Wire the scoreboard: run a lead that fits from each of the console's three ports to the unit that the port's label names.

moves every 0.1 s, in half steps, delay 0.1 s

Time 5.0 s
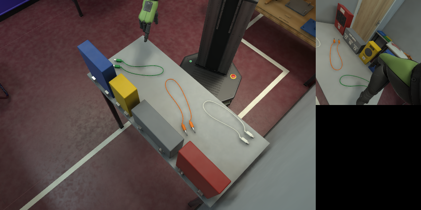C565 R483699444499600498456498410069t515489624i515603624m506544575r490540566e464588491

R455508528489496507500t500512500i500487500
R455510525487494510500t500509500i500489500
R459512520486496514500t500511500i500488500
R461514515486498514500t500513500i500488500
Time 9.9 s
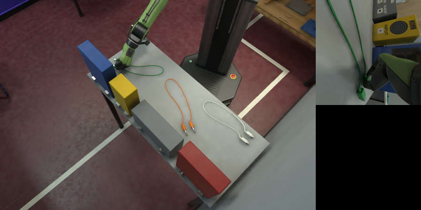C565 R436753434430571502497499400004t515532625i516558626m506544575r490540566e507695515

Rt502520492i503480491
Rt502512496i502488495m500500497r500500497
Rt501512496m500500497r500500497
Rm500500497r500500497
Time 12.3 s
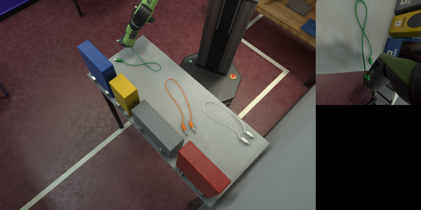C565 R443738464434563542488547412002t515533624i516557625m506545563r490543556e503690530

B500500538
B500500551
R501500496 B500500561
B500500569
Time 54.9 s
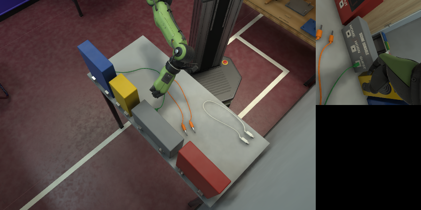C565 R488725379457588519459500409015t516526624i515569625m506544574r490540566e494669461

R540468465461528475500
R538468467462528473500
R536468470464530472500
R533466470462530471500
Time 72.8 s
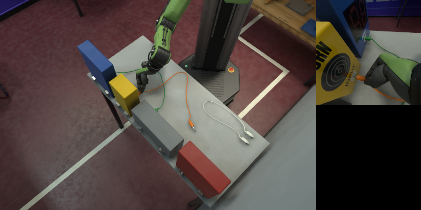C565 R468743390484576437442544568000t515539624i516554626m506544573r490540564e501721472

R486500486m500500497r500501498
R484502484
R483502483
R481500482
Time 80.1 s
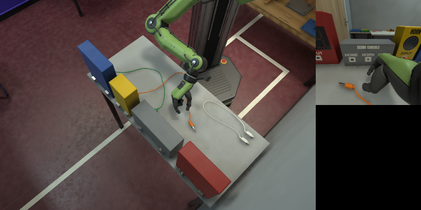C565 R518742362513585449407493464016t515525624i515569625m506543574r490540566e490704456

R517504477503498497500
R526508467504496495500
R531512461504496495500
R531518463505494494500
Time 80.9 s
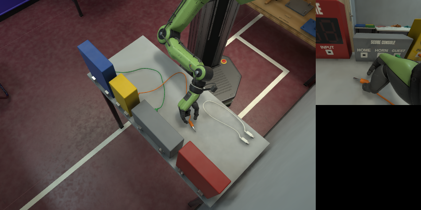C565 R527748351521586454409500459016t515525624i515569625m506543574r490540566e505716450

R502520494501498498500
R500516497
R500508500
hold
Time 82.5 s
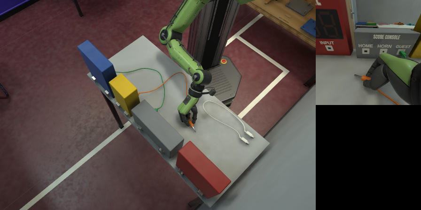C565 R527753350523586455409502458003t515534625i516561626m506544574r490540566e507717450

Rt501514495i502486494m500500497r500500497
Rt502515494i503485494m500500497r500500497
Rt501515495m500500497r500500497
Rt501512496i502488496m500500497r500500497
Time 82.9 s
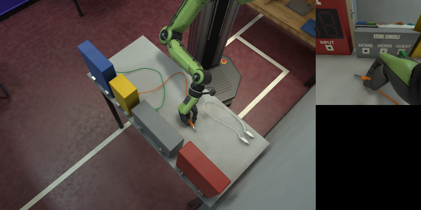C565 R527753350523586455409502458001t516535624i516559625m506544571r490540563e507717450

Rt500507498i500493498m500500497r500500497
Rt501509497i501491497m500500497r500500497
R500496500t501512496i501488496m500500497r500501497
R499486502499500502500t501513496i502487496m500500497
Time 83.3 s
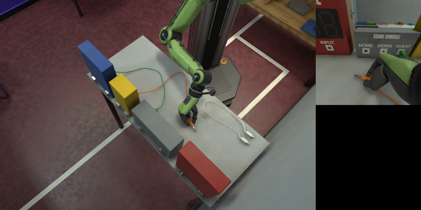C565 R527753350523586455409502458002t515535624i516559625m506544567r490541559e507717450

R499472502497502503500t501512496i502488496m500500497r500501498
R498460506496502505500t501507498i501493498m500500497r500501498
R499466507497510497500t501506498i501494498m500501498r500501499
R502482504499526486500r500501500
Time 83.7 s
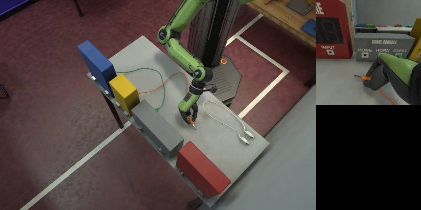C565 R527747351520586453409499459002t515535624i516559625m506544564r490542556e505715449

R506492500500538479500
R508494496499542476500m500500501
R511488493497542476500
R512482492497542476500
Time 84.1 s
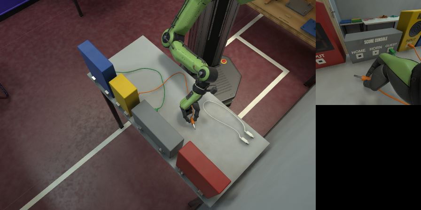C565 R528744350520582447402514485003t515534624i516559625m506545564r490543557e509717446

R515482492497540476500
R520484488495540475500
R524488487495540475500
R530492486496540473500
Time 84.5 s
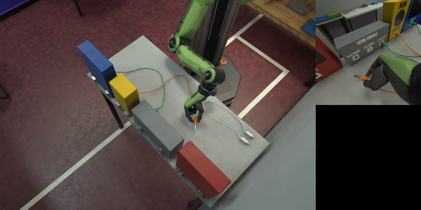C565 R532741348517577438406532514003t515534624i516559625m506545564r490543557e517719439

R537500484498538475500
R545506481499538473500
R548512480499534473500
R545514483500528479500
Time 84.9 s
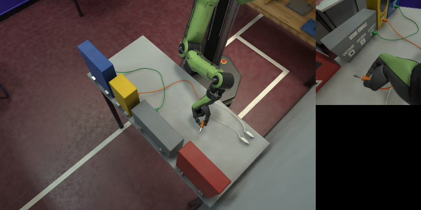C565 R540741344514573433422550538003t515534624i516559625m506545564r490543557e529720432

R532512490500518484500
R515506494501508493500
R504502498
hold
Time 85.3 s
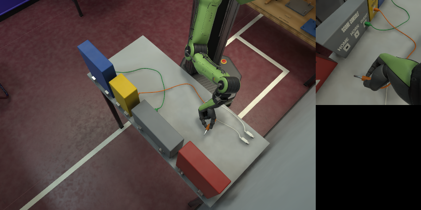C565 R545743342512572432432556547003t515534624i516559625m506545564r490543557e536720428

hold
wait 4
B500500495
B500500482
B500500464
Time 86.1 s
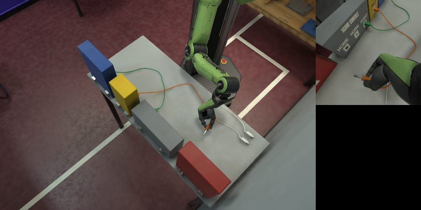C565 R544743342512572432432556547003t515534624i516559625m506545564r490543557e536720428

B500500448
R497500503 B500500440
Rt502507498i500494498 B500500441
B500500450
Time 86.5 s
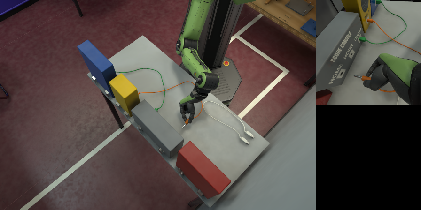C565 R519743351501572431440556557003t515534624i516560625m506545564r490543557e526720436

B500500465
B500500484
R503500497
hold
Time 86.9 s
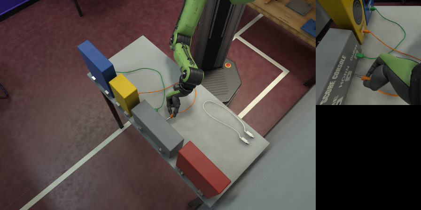C565 R506743358495572431445556562003t516534624i516560625m506545564r490543557e519721444

hold
hold
hold
hold
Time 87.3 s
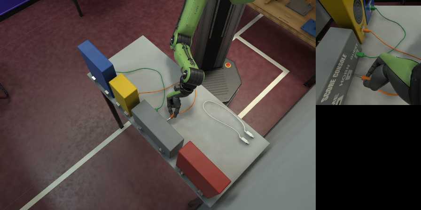C565 R507743357496572431445556562003t516534624i516560625m506545564r490543557e519720443

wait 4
R501500498
R498500496500498500500t500506498
R498500493502496501500
R496502492502496501500
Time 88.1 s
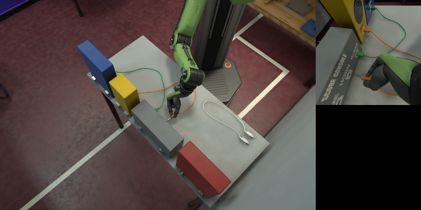C565 R507743357496572431445556562003t516535624i516560625m506545564r490543557e519720443

R496502492502496501500
R495500493
R495498493
R495498496
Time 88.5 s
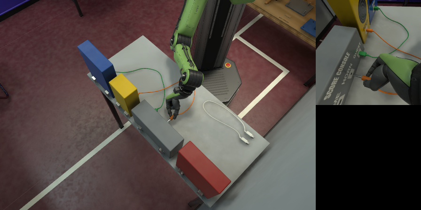C565 R506744355497573431443555561003t516534624i516560625m506545564r490543557e519720442

R497500497
R495500496
R495500496502498501500
R495500496
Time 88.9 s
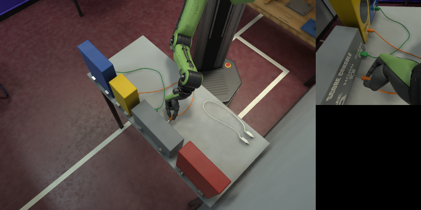C565 R505743354497573431443555561003t516534624i516560625m506545564r490543557e519719441

R495500496
R495500496
R495500496
R495500496
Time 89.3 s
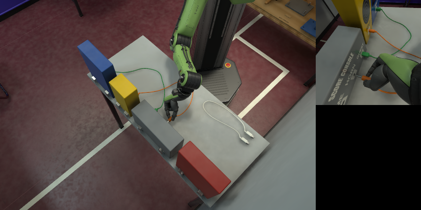C565 R504744353497573432442554561003t516534624i516560625m506545564r490543557e518719440

R494498495
R494498495
R492500494500500500500
R494500492
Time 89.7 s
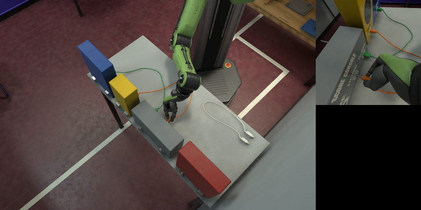C565 R503744352497573432442554561003t516534624i516560625m506545564r490543557e518718439

R495498493
R495500496500500500500
R497500497t500508498i501491497
Rt501509498i502490497m500500499
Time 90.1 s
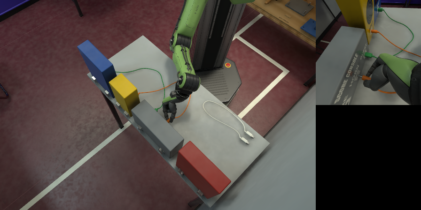C565 R502744351497573432442554561003t515535624i516560625m506545564r490543557e518717438

Rt501511497i502488496
Rt501506498i501493498
R500500500t500501500i500499500m500500501
R503500500t500498500i500501500m500500501
R504500501t500497500i500502500
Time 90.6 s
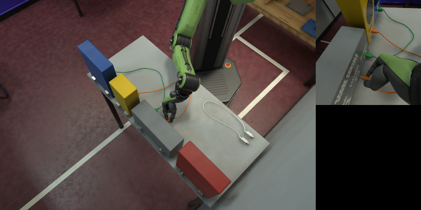C565 R502744351497573432442554561004t515534624i515561626m506545564r490543557e518717438

R508502506t500497500i500503500
R512502510498500499500
R517500514
R518500516t500498500i499501500m500498504r500498504
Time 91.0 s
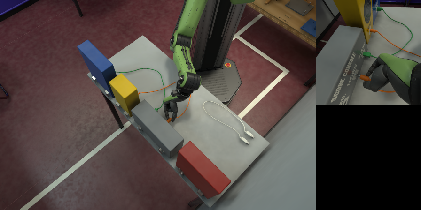C565 R504744353497573432442555561008t515531624i516564626m506545564r490543557e518718440

R515500513t500504501i500495500m500499510r500498509
Rm500499509
R501500498500500500500i501494500
Rt501506500i501494500r500500502
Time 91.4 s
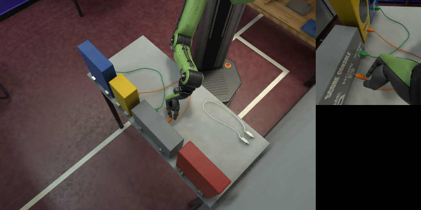C565 R506744355497573431443555561003t515534625i516560626m506543574r490540565e519720442

R498498499t501507499i501494500
R495498496t500507499i500499499
R492500494t500507499
R491500489t500507499
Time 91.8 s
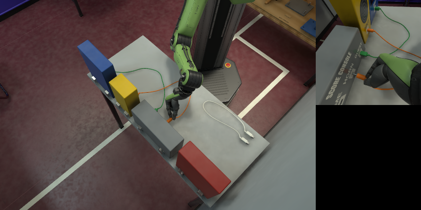C565 R505744354497573432443555561000t515538625i516558626m506543574r490540566e519719441

R488500490
R486500488502500501500t502507498i502492498m500500499r500500499
R486502488t502508497i502490497m500500497r500500497
R486500488
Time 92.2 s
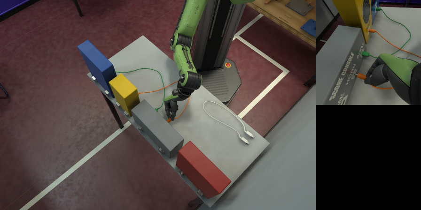C565 R504744353497574432442554561000t514541625i516559626m506543574r490540566e519718440

R485500487m500500497r500500497
R482502484m500500497
R482502484499500502500r500501498
R482502484
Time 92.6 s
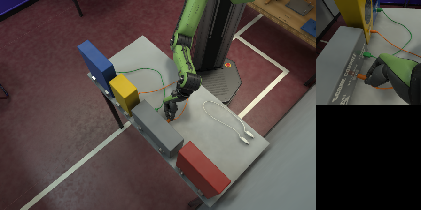C565 R503743352497574433442554562000t514540625i516558625m507544570r490541562e519717438

R483502486
R482502484
R484502484
hold
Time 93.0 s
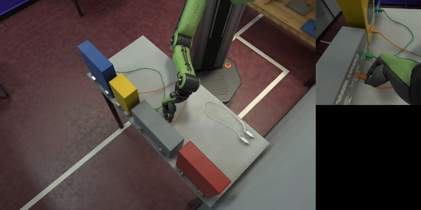C565 R502743351496574433442553562000t513540625i516558625m507544569r490541561e518717437

hold
R491502492
R495502496t502508498
R495502496t502502499i501496499m500500501r500499501
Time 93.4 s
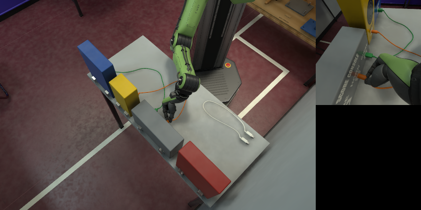C565 R502743351496574433442553562000t514540625i516558625m507544569r490541561e518716437

R495502496500500500500t502493500i500504500m500500502r500499503
Rt501486500i499509500m500499504r500499505
Rt501486500i499510500
Ri499508500m500500502
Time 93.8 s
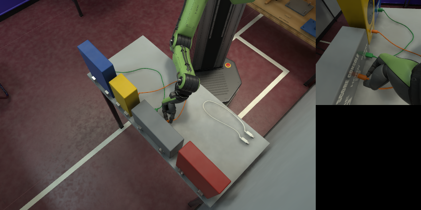C565 R501744351496574433442554562008t515531625i515564625m507543572r490540565e518717437

Rt500497500i500503500m500501501
hold
R502498501i500499500
R502490513
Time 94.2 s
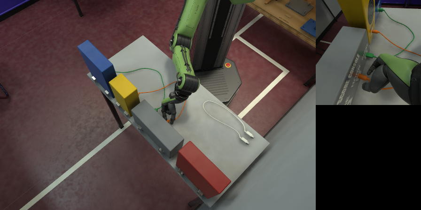C565 R501744351496574433442554562016t515525625i515569625m507544574r490540566e518716437

R503478524500500503500
R504468529499500504500
R505462531496500505500
R505462531495500506500
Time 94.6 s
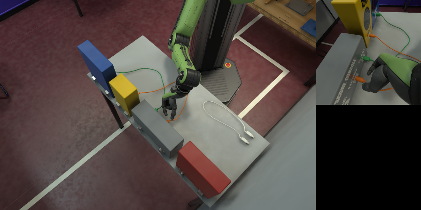C565 R502738355495573432441553561016t515525625i515568625m507544574r490540566e517717440

R505464531495500506500
R502478520
R502492507
hold
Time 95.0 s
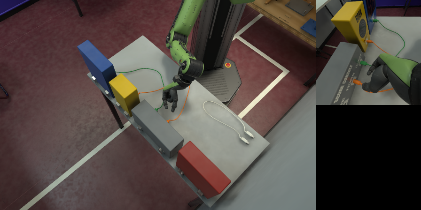C565 R502732361492571430439553560016t515525625i515568625m507544574r490540566e514718444

hold
hold
B500500507
R500500500 B500500519
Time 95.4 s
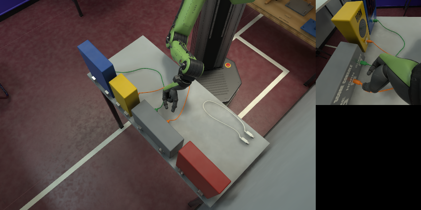C565 R503732360493571430439553560016t515525625i515568625m507544574r490540566e514718443

R501500498 B500500535
B500500548
B500500559
R503500500500498500500 B500500567
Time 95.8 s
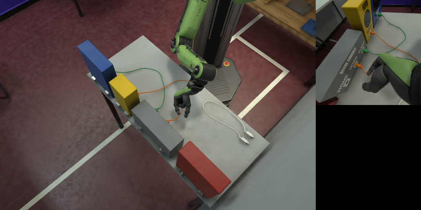C565 R519732352501571430433553553016t515525625i515568625m507544574r490540566e520718437

B500500573
B500500575
B500500575
B500500572
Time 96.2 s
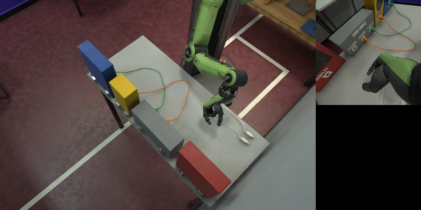C565 R554732340516571432423553536016t515525625i515568625m507544574r490540566e536718424

B500500567
B500500557
B500500546
B500500534
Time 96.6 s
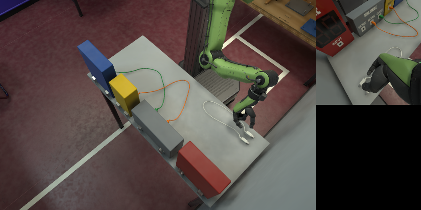C565 R588732337529571436417552520016t515525625i515568625m507544574r490540566e555718414

B500500520
R497500500500502500500
hold
hold
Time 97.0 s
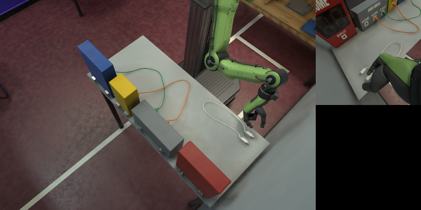C565 R594732337531571437417552518016t515525625i515568625m507544574r490540566e559718413

hold
hold
R486512504498490506500
R469524508496478515500
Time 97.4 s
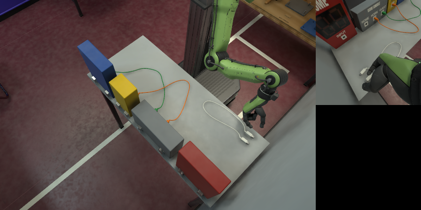C565 R593733337532571437415551516016t515525625i515568625m507544574r490540566e557719414

R459530505492468519500
R454526498486462522500
R457524495485460524500
R463518495485458524500
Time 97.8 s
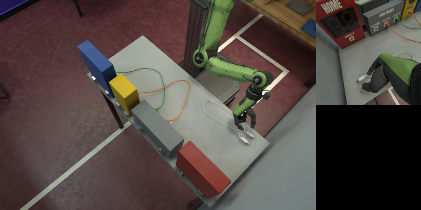C565 R584739338536572440408537489016t515525625i515568625m507544574r490540566e542719420

R471514497486458522500
R476510498486458522500
R479508498488458524500
R481506497488458524500
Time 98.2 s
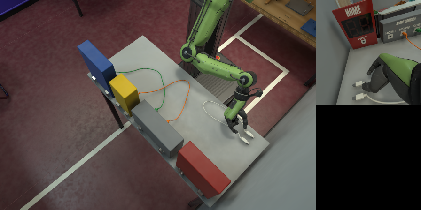C565 R579742337541572445410521461016t515525625i515568625m507544574r490540566e531717424

R484504500488458524500
R489502501488458521500
R492502501490466518500
R497500500492476512500
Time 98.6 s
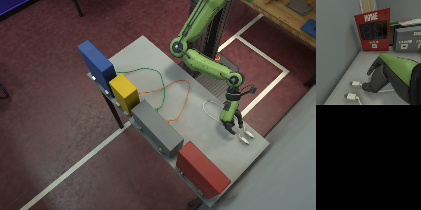C565 R576743337545575451425502434016t515525625i515568625m507544574r490540566e518710426

R500500500498488506500
R502500501499496502500
R500500500
hold
